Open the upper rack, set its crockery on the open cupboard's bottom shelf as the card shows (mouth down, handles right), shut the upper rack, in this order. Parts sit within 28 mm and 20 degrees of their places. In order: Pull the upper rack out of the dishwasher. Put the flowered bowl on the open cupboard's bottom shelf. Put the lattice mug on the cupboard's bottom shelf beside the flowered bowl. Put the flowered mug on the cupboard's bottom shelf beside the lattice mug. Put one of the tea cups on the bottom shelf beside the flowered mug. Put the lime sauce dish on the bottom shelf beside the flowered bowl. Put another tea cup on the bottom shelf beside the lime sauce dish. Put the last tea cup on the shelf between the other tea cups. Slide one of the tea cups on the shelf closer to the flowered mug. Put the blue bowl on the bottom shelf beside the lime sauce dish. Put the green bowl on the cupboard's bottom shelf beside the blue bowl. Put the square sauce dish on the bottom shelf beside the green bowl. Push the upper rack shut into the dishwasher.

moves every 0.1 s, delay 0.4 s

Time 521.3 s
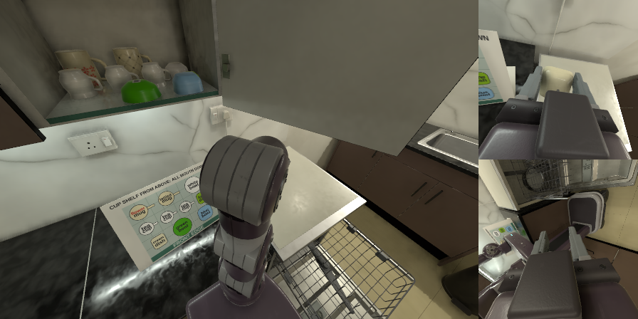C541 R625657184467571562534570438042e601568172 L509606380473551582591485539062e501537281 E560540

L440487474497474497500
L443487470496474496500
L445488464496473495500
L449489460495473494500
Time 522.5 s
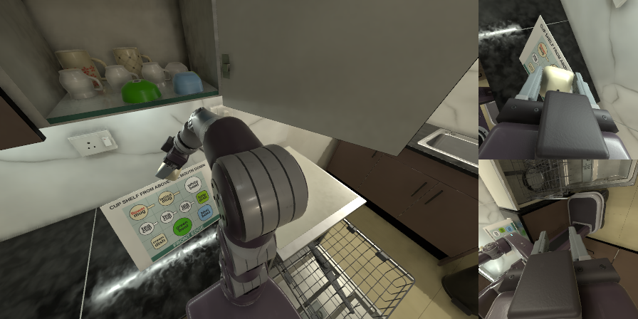C541 R625657184467571562534570438042e601568172 L436591342433574505497490599062e504537278 E560540

L482499478500489492500
L492499491
hold
hold
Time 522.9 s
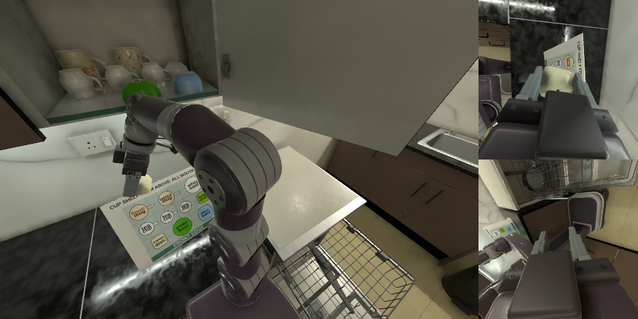C541 R625657184467571562534570438042e601568172 L421588321456588484459496591062e498537287 E560540

hold
R500498500 L499499500
R500495500e502493499 L499495500e499493500
R500490500e502488499 L500490501e499488500
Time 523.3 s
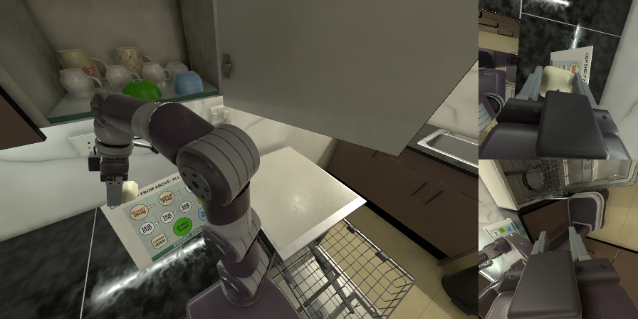C541 R625657184467571562534570438042e601568172 L416588316464591480450500587062e493538289 E560540

R500486501e501485500 L500486501e500484500
R500481501e500481500 L500481500e500481500
R500476500e499478500 L500477500e500479500
R499473500e498476501 L500474501e499479501
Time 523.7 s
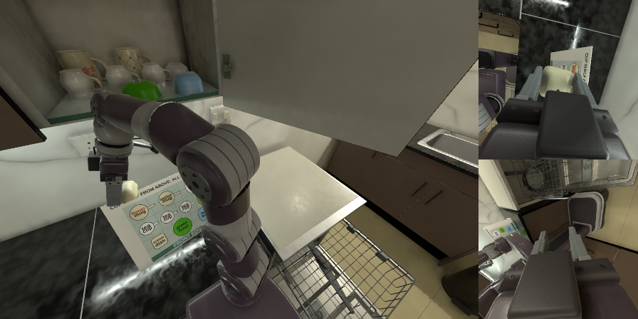C541 R625657184467571562534570438042e602567172 L416588315464591480450500587062e493538289 E560540

R500475501e498477501 L500475501e499479501
R500477501e499478501 L500477500e499479500
R500480500e501480500 L500480500e499479500
R500479500e500479500 L500479501e499479500
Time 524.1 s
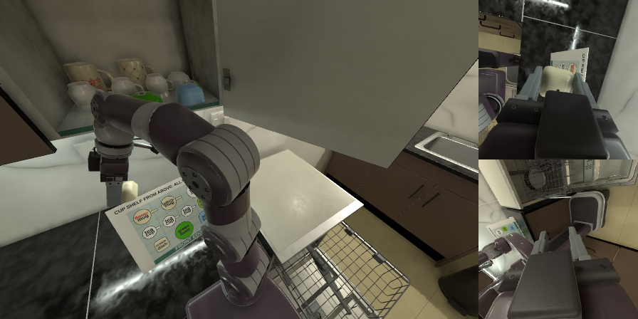C541 R625657184467571562534570438042e601567172 L416588315464591480451500587062e493538289 E560540

R500478500e500478500 L500478501e499479500
R500479501e500479500 L500479500e500479500
R500479501e500480500 L500480500e500479500
R500478500e500479500 L500479501e500479500
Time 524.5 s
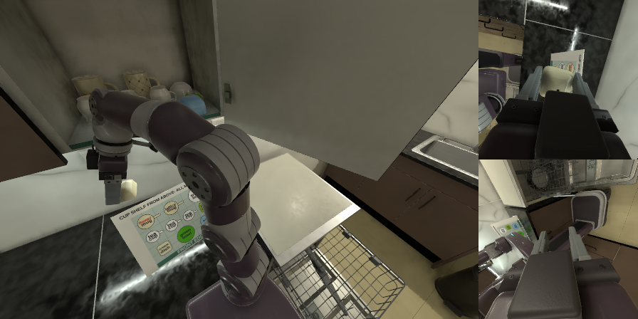C541 R625656184467571562534570438042e601567172 L416587315464591480450500587062e493538289 E560540

R500478500e500479500 L500478501e499479500
R500479501e500479500 L500478500e500479500
R500479501e500479500 L500479500e500479500
R500480500e500479500 L500480501e500479500
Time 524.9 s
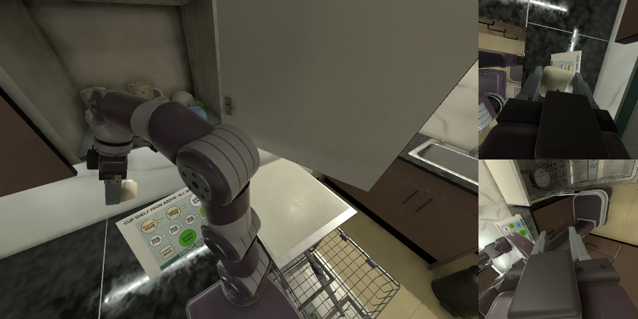C541 R625656184467571562534570438042e601567172 L416587315464591480451500587062e493538289 E560540

R500479500e500479500 L500479501e499479500
R500479501e500479500 L500479500e499479500
R500479501e500479500 L500480500e500479500
R500479500e500480500 L500480501e500479500
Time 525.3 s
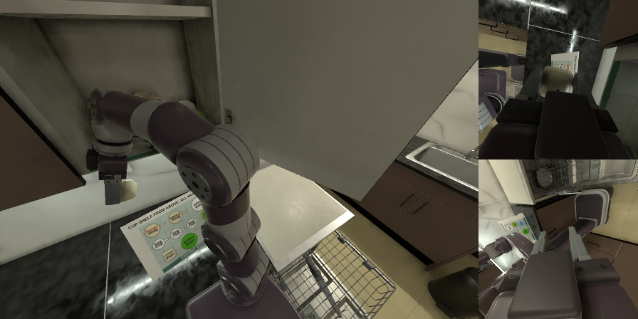C541 R625656184467571562534570438042e601567172 L416587315464591480451500587062e493538289 E560540

R500479500e500479500 L500479501e499479500
R500481500e501480499 L500481501e500479500
R500486501e502483499 L500486500e500479500
R500491501e502489499 L500490500e500486500
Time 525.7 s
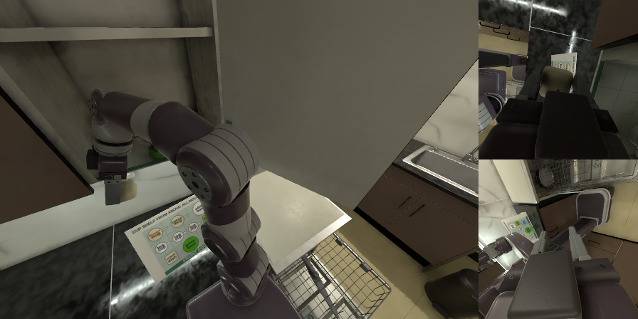C541 R625656184467571562535570438042e601567172 L416587315464591480450500587062e493538289 E560540

R500495500
hold
hold
hold
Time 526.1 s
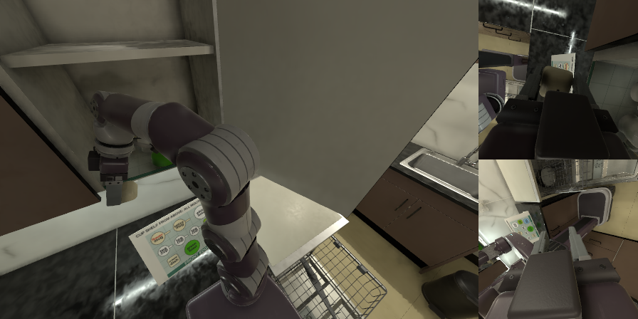C541 R625658184467571562534570438042e602568172 L416589315464591480451500587062e493538289 E560540

L498499509
L495499519500501499500
L490500527
L485500531
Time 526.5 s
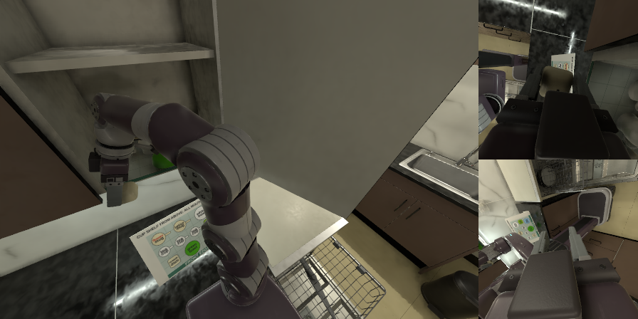C541 R625658184467571562534570438042e602568172 L416589315464591480451500587062e493538289 E560540

L483500531
L484501529
L486501525
L489501521
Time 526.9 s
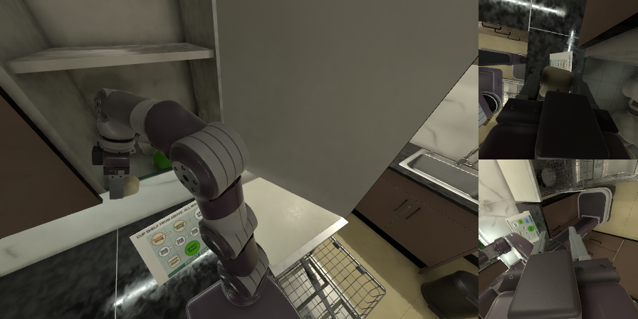C541 R625658184467571562534570438042e601568172 L414588323465592480451500587062e488539294 E560540

L490501518
L491501516
L492502514
L493503512
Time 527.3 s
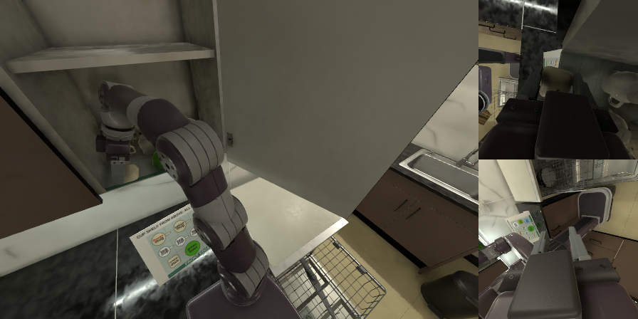C541 R625658184467571562534570438042e602568172 L407589335465592480451501587062e479543303 E560540

L496504508
L499504503
L500502501
hold
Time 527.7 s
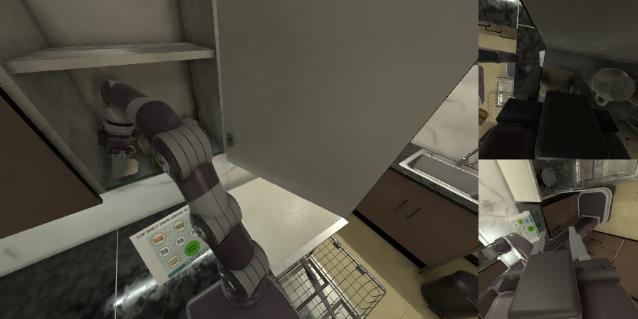C541 R625658184467571562534570438042e602568172 L403589342465592480451500587062e473547309 E560540

hold
hold
L500500500
hold
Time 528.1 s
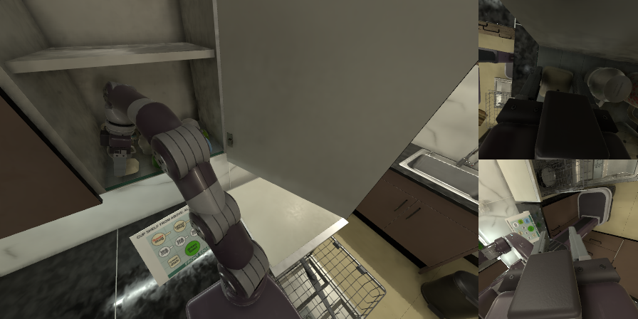C541 R625658184467571562535570438042e602568172 L402591344465592480451500587062e472549311 E560540

L501502499
L501504499499501501500
L501505499
L501505500500500500500
L500504500
L500504500
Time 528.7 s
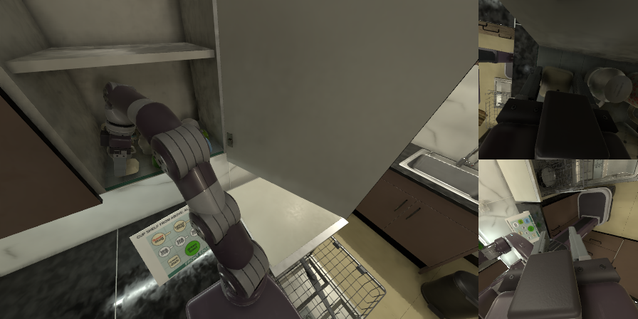C541 R625658184467571562535570438042e602568172 L402592344465592480451500587062e472548311 E560540

L500506500
L500499500
hold
hold
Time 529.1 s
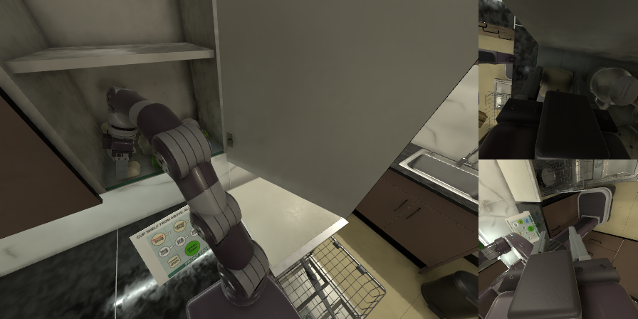C541 R625658184467571562534570438042e602568172 L402594344464591480452500588062e473548310 E560540

hold
hold
hold
L501500500500500500516
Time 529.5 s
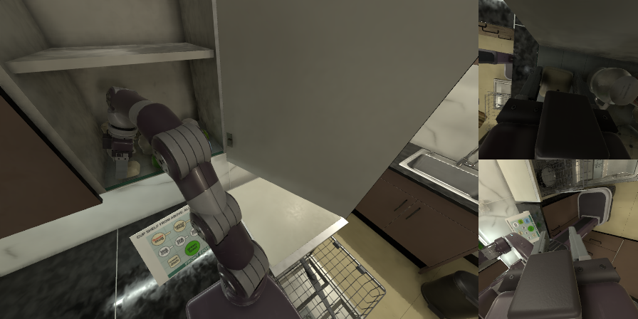C541 R625658184467571562534570438042e602568172 L402594344464591480452500588062e473548310 E560540

hold
hold
hold
hold
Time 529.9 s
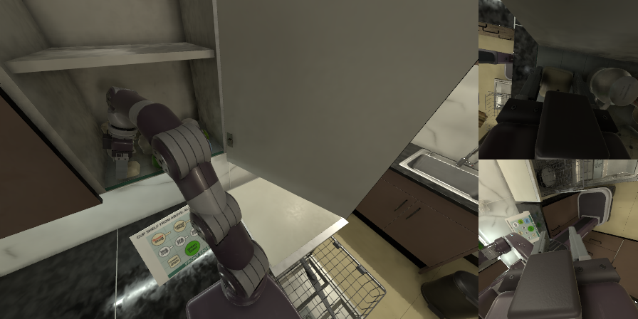C541 R625658184467571562534570438042e602568172 L402594344464591480452500588062e473548310 E560540

hold
L502499500
L506497502
L510496504
L515495505
L517494506
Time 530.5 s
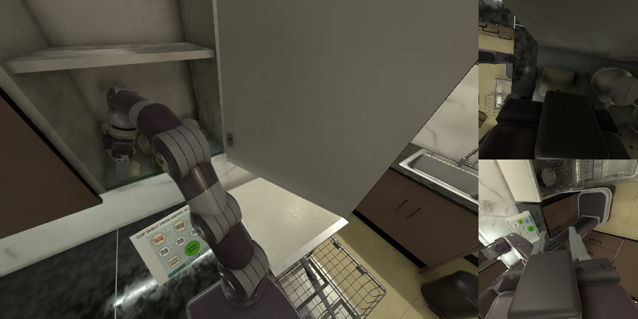C541 R625658184467571562535570438042e602568172 L402594344464591480452500588078e473548310 E560540

L518492507
L518493506
L517494506
L516494503
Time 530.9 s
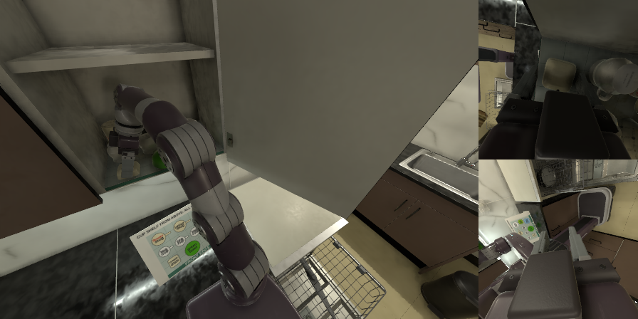C541 R625658184467571562535570438042e602568172 L407592346464591480452500588078e475547310 E560540

L515495497
L513497488
L512498477
L512497469
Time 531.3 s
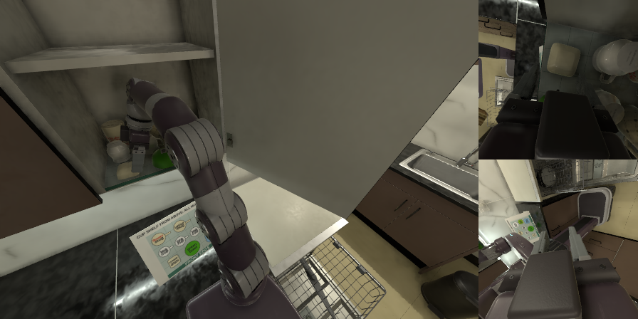C541 R625658184467571562534570438042e602568172 L415589349464591480452500588078e479545309 E560540

L513495464
L513494462
L513494460
L513494463
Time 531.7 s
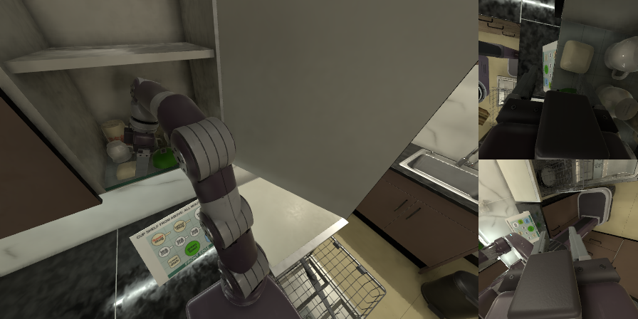C541 R625658184467571562535570438042e602568172 L421588341464591480452500588078e485542303 E560540

L511495470
L507497479
L502499491
hold
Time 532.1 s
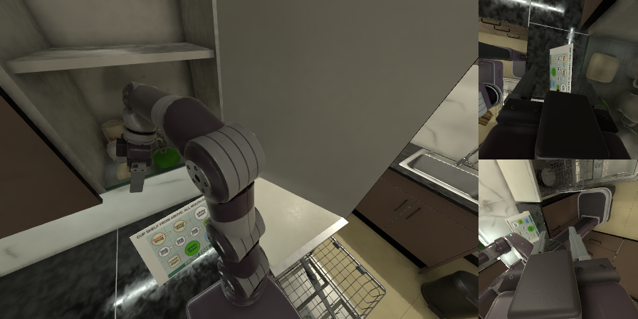C541 R625658184467571562535570438042e602568172 L426586325464591481452499588078e495538290 E560540

L499500502
hold
hold
hold
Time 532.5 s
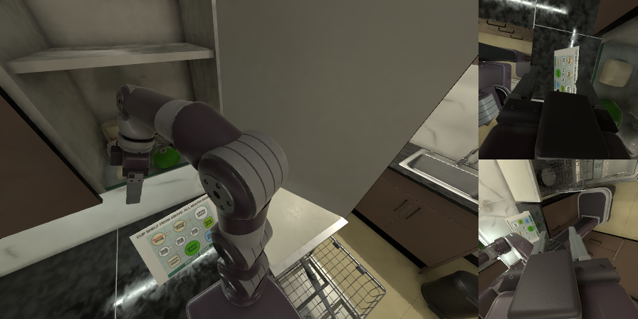C541 R625658184467571562534570438042e601568172 L429585317464591481452500588078e501537284 E560540

L500500500
L500500500
hold
hold
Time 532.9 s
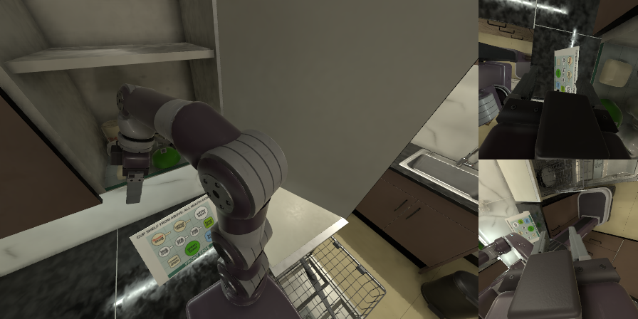C541 R625658184467571562534570438042e602568172 L429585317464591480452500588078e501537284 E560540

R500500501 L500501501
R500503501e500504500 L500504501e500504500
R500509500e500509500 L499509500e500510500
R499514500e500515500 L499514500e500515500
R499518501e500519500 L500518501e500518500
